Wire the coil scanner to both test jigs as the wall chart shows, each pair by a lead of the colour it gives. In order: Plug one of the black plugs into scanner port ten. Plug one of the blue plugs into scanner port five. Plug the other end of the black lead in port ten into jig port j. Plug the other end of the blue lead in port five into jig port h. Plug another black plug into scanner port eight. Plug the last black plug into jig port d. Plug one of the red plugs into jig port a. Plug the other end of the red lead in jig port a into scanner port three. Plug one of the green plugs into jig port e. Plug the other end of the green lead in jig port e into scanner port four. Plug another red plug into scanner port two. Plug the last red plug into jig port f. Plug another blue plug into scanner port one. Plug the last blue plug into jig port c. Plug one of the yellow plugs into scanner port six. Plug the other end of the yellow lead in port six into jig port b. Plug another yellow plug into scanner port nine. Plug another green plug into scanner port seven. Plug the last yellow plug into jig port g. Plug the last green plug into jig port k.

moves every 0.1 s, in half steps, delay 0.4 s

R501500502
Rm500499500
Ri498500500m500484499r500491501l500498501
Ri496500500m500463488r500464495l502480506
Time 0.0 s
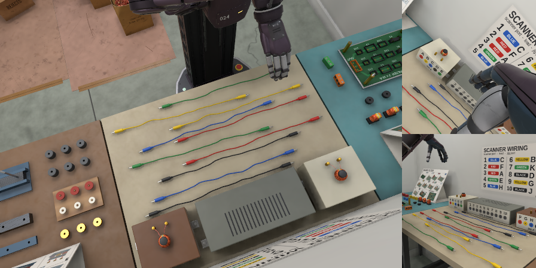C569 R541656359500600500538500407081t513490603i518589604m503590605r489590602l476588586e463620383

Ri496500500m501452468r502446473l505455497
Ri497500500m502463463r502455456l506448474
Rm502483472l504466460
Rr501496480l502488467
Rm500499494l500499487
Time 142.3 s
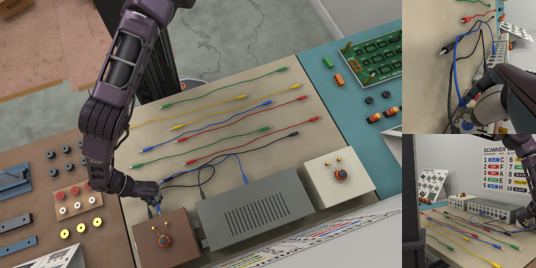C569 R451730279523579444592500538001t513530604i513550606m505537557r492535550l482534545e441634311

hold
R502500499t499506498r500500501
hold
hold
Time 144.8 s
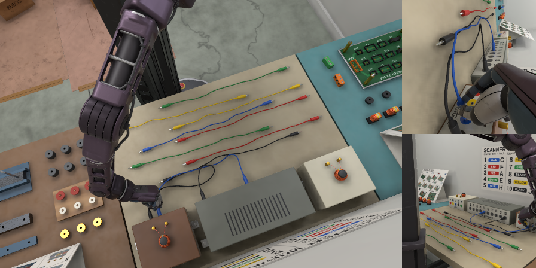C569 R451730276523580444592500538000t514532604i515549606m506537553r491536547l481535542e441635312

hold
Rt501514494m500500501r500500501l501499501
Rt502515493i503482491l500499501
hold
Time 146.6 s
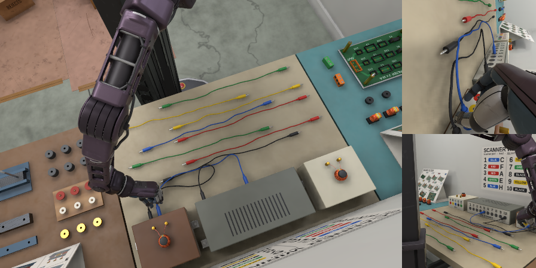C569 R450730279523579444592500538009t513523604i513555605m506536561r492534554l482533550e441634311

R504504500
R506504499
R506504499
hold
R503500501
hold
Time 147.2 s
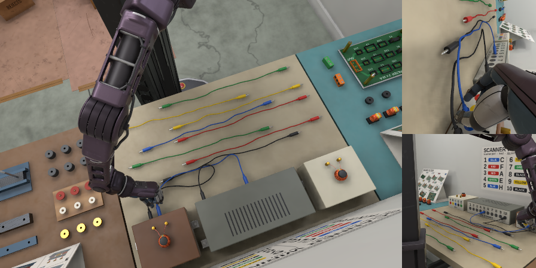C569 R451731279523579444592500538008t513525604i513554605m506536562r492534555l482533550e441635312

hold
Rt500504500i501496500
hold
Rt500504500i500496500
Rt500504500i500496500
Rt500504500i500496500
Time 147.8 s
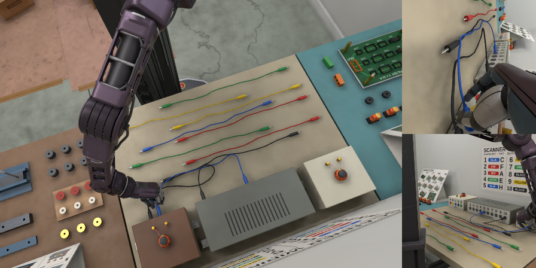C569 R451732279523579444592500538008t513525604i513554605m506536562r492534555l482533550e440635312

Rt500504500i501495500
Rt500504500i501495500
Rt500499500i501495500
Rt500503499i500497499
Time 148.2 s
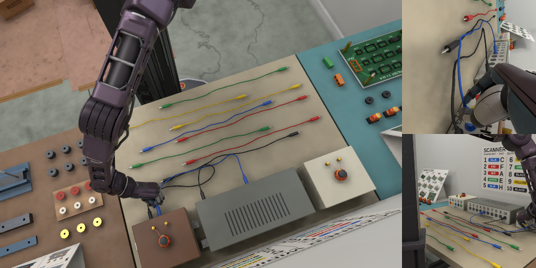C569 R451732279523579444592500538001t513530604i513549605m506536562r492534555l482533550e440635312

Rt501508497i501493497m500500498r500500498l500500499
Rt501513496i502489495m500500497l501500498
Rr500500497
Rt500514496i501490496m500500497l501500498
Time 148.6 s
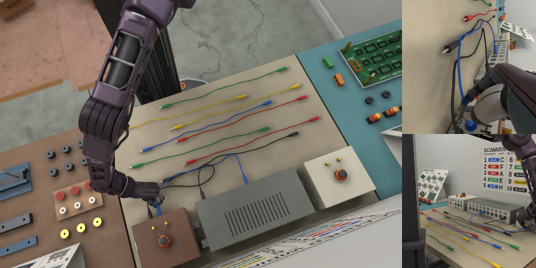C569 R451732279523579444592500538000t513531605i514546606m506536562r492534555l482533550e440635312

Rt500515496i501490496m500500497r500500498l500500498
R504498498t500516496i501489496r500500498l500500498
R505496496t500517495m500500497r500500498l500500498
R506496493i502488496r500500498
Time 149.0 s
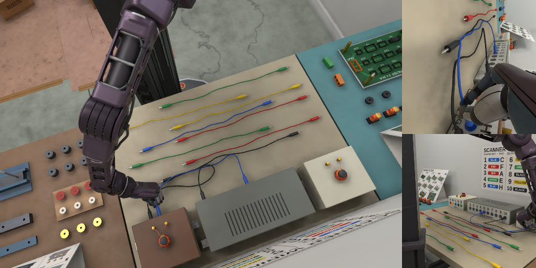C569 R451732279523579444592500538000t514531605i515542605m506536559r492534553l483533548e440635312

R506496490m500500497r500500498l500500498
R507498488
R508498485m500501498r500501498l500501499
R509498482
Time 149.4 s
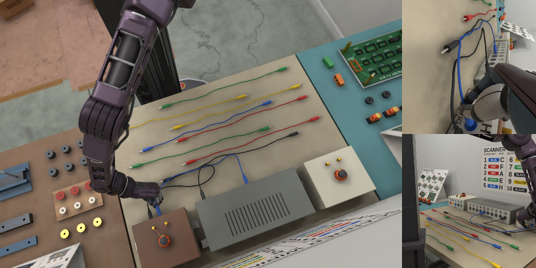C569 R451731279523580444592500538000t514531606i514542605m506536556r492534551l482533546e441635312

R511498481
hold
Rr500501499l500501499
hold
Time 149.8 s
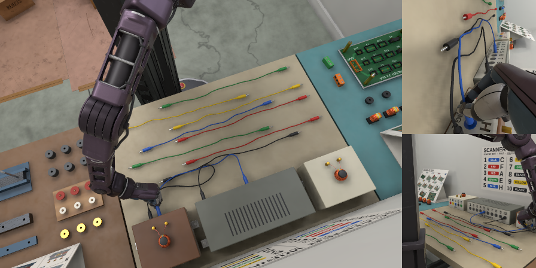C569 R451731278523580444592500538000t515534605i515543606m506537553r492534549l482534544e441636312

hold
R510496489
R509498487
R511500486
R512500483
R512498483
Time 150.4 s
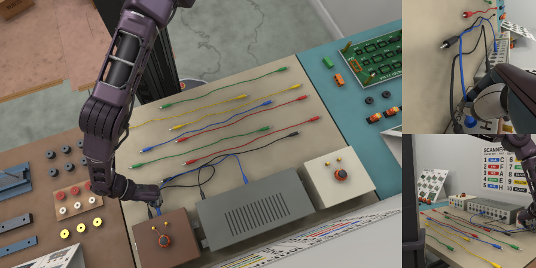C569 R451732277523580444592500538000t516535605i515543605m506537553r492536547l482535543e441636312

hold
R509496487
hold
hold
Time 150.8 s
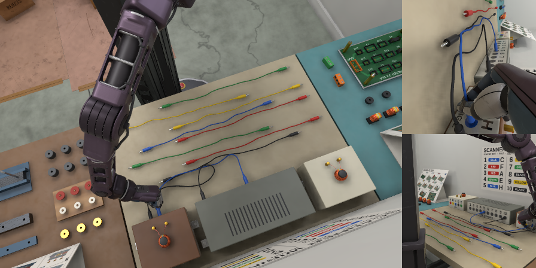C569 R452732276523580444592500538000t517536605i515542605m506537553r492536547l482535543e440637312

R508496494
R507496497
R505496497
R505496497
R504496500
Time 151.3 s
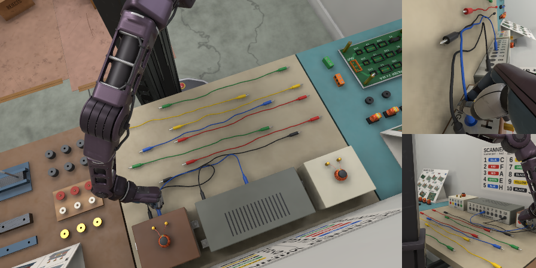C569 R452732276523580444592500538000t517536605i515542605m506537553r492536547l482535543e440637312

R504496503
hold
hold
hold
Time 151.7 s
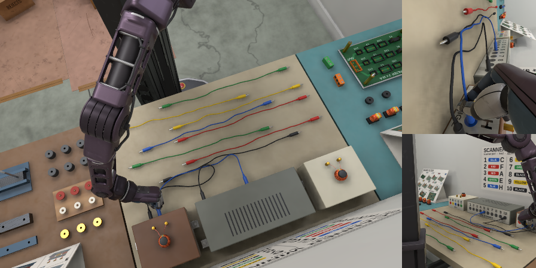C569 R452732276523580444592500538000t516536605i515542605m506537553r492536547l482535543e441637312

R504496503
R504496505
R503496505
R502496508t498509497i501492497
Rt497506498i500494498m500500501r500500501l500500501
Ri501494498m500500503r500500502l500499502
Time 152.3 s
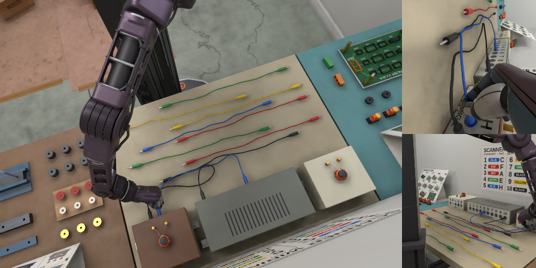C569 R452732276523579444592500538000t516536605i515542605m506537553r492536547l482535543e441637312

R501498506t498508497i501493497
Rt499509497i502492497
Rt499511497i502491497
Rt499511496i501491496m500500499r500500499l500501499
